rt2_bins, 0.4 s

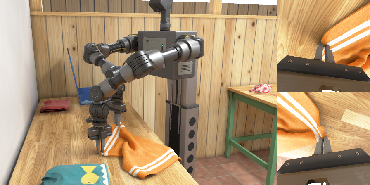R 398 7 67, 0 0 -100, 17 -99 0, 5. L 589 168 16, 0 0 -100, -100 3 0, 11. Base. Camera 1099 1218 590, -56 -79 -24, -82 57 0

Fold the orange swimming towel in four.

0 128 128 128 128 128 128 248 124 128 128 128 128 127 242 128 128 128
